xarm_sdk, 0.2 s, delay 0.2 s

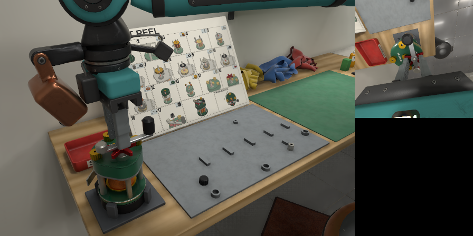R 785 336 164, 0 0 -100, -77 64 0, 26. Camera 579 667 409, 26 -83 -49, -96 -29 -2
arm.set_servo_cartesian([785.3, 335.6, 163.9, 180.0, -0.1, -129.6])
arm.set_gripper_position(205)

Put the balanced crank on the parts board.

arm.set_servo_cartesian([785.6, 335.8, 158.0, 180.0, -0.1, -129.6])
